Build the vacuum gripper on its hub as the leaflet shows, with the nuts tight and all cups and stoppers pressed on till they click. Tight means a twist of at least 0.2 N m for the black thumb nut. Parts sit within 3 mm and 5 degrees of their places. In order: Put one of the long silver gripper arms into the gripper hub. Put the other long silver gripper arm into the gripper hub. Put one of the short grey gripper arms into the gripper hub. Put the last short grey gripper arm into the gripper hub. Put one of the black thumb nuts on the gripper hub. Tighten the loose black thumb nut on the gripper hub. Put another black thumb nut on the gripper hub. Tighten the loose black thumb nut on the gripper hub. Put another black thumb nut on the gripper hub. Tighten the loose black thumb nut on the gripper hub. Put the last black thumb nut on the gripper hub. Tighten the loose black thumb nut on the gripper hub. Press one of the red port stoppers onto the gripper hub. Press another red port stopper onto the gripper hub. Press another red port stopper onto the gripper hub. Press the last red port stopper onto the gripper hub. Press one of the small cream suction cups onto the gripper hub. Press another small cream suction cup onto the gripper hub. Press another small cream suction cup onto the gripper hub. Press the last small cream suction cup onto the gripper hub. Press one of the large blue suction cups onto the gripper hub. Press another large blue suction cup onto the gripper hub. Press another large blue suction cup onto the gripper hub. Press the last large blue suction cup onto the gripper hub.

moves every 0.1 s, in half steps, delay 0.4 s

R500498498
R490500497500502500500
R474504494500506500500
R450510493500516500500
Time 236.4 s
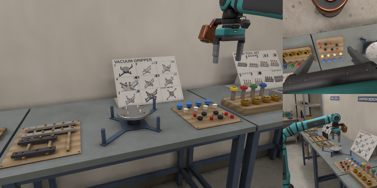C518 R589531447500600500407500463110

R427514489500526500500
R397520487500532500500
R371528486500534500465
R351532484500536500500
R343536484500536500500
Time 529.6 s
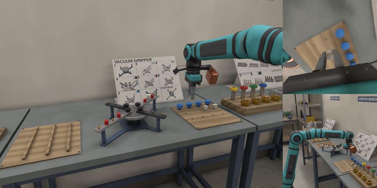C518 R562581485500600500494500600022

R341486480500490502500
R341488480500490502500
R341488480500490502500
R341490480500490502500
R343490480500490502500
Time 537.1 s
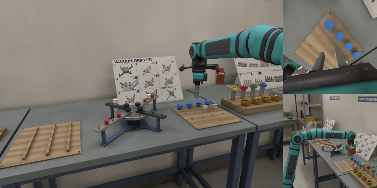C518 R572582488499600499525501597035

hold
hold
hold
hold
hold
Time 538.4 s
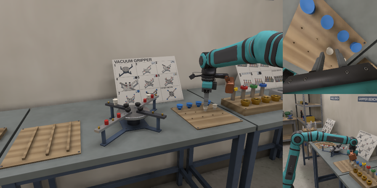C518 R586594491500600500536500593035

R498530498
R498530498
R500522498
R500516498
hold
hold
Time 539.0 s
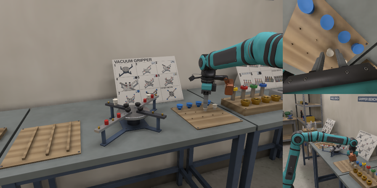C518 R586597491500600500537500593035

hold
R498498498500500500465
hold
hold
hold
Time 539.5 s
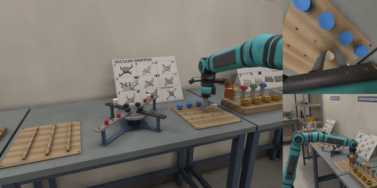C518 R586600491500600500537500593035

R500496498
R500486498
R500474498
R500458496
R500450498
R498458498
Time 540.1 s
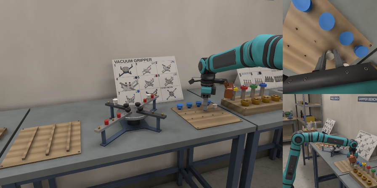C518 R586600491500600500537500593024

R498474498
hold
hold
hold
R492484493500498500500
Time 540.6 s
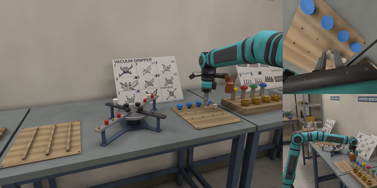C518 R586593491500600500537500593024

R483474489500496500500
R459464477500492500500
R436462466500490500500
R409462452500486500500
R388464441500486500500
R372468432500484500500
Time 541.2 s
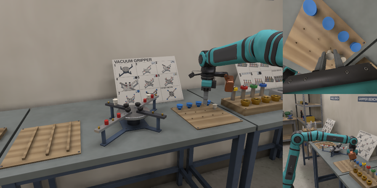C518 R585592490500600500537500593024

R366472427500484502500
R364476427500484502500
R364480427500486502500
R362480427500486502500
R362480427500486502500
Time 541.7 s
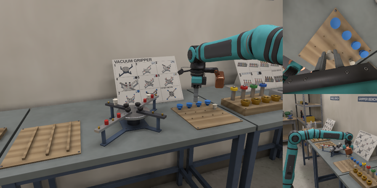C518 R567584481501600500528500596024

R362482427498484502500
R362482427498484502500
R364482427500484502500
R364480427500486502500
R364480427500486500500
